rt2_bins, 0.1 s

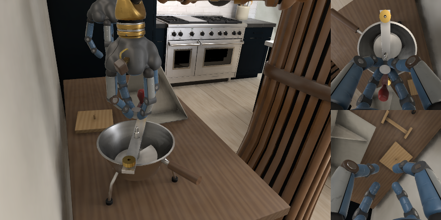R 621 -302 278, 0 0 -100, 95 -32 0, 50, tips 0 -35 179, 34 0 179, 0 35 179, -34 0 179. L 653 39 225, -4 3 -100, 97 24 -3, 19, tips 0 19 178, 21 -1 179, 1 -20 180, -18 0 178. Camera 841 540 508, -42 -78 -47, -89 45 6

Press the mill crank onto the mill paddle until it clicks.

0 128 128 128 128 128 128 190 128 128 128 128 128 128 128 128 128 128 128 128 128 128 128 128 128 128 249 128 128 128 128 128 128 128 128 128 128 128 128
